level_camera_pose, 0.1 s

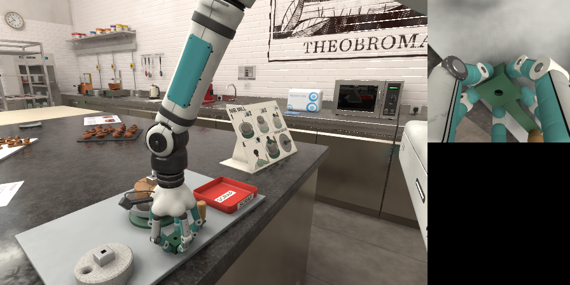R -94 380 498, 1 100 1, 57 -1 82, 43, tips 0 -24 147, 25 -7 147, 17 28 147, -18 26 149, -26 -8 148. Camera 411, 0 27 96, 100 1 0
R476595374501600501557499582043t500500500i500500500m500500500r500500500l500500500

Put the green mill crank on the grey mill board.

R476595374500600500557500582028t500521489i485498494m500493499r502485496l515501494
